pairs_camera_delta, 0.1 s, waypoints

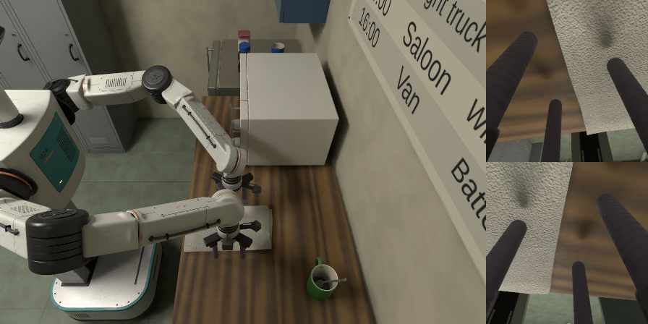R -44 287 1003, 0 67 74, 86 38 -35, 84. L -39 151 1124, -1 65 76, -2 76 -65, 84. Camera 1842, 0 -66 -75

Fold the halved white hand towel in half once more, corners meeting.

R: position x=+0 y=+12 z=+15 rotation rx=+0.0 ry=-0.4 rz=+0.3 | L: position x=+0 y=+12 z=+14 rotation rx=-0.1 ry=+0.5 rz=-0.1
